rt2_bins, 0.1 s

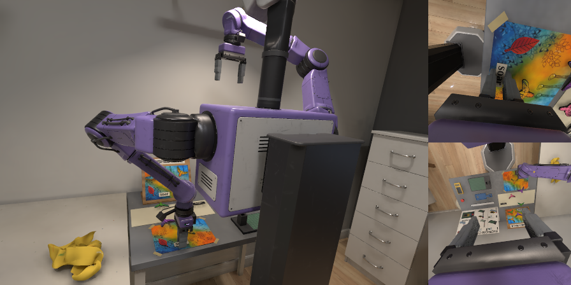R 354 -48 643, 0 0 -100, 0 100 0, 94. L 272 142 15, 1 1 -100, 100 -6 1, 19. Base. Camera -390 379 560, 87 -45 -21, -44 -89 8

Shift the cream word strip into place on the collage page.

0 128 128 128 128 128 128 0 128 128 128 128 128 128 174 128 128 128
